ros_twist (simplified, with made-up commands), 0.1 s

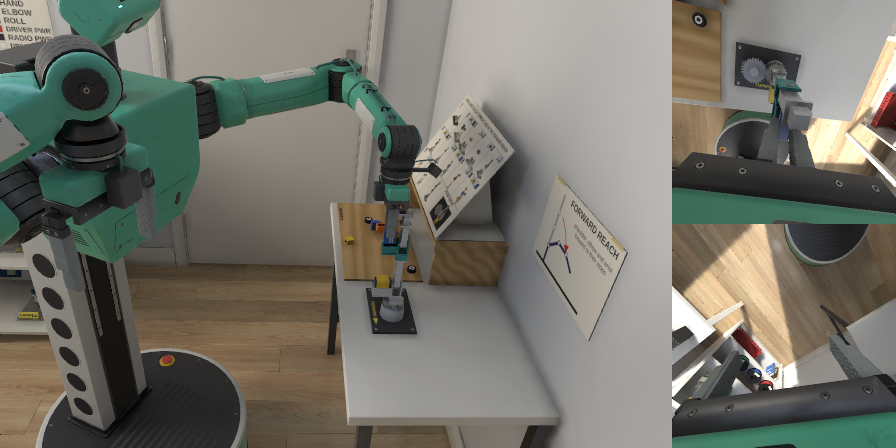R 399 -360 524, 1 -1 -100, 0 100 -1, 110. L 580 260 257, 6 -12 -99, 43 -89 14, 13. Base. Camera 822 -742 903, -30 79 -53, 92 39 6

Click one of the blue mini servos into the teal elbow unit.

right_twist: {linear: {x: 0.000, y: 0.000, z: 0.000}, angular: {x: 0.00, y: 0.00, z: 0.00}}
right_gripper: {position: 0.110}
left_twist: {linear: {x: 0.019, y: 0.017, z: -0.030}, angular: {x: 0.00, y: 0.00, z: 0.00}}
left_gripper: {position: 0.000}
cmd_vel: {linear: {x: 0.000, y: 0.000}, angular: {z: 0.00}}
